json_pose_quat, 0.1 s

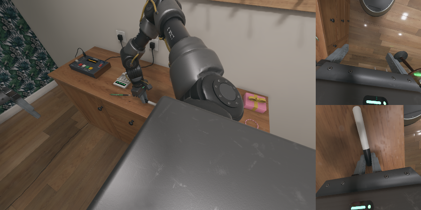R 394 -500 14, -21 0 -98, 0 100 0, 18. L 456 -34 341, 0 0 -100, 0 100 0, 110. Camera 84 -68 611, 28 -56 -78, -89 -45 0
{"right": {"position": [0.394, -0.500, 0.014], "rotation": [0.105, -0.002, -0.994, -0.001], "gripper": 0.018}, "left": {"position": [0.456, -0.034, 0.341], "rotation": [0.000, 0.000, -1.000, 0.000], "gripper": 0.110}}

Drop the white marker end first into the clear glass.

{"right": {"position": [0.393, -0.503, 0.042], "rotation": [0.099, -0.002, -0.995, 0.001], "gripper": 0.000}}
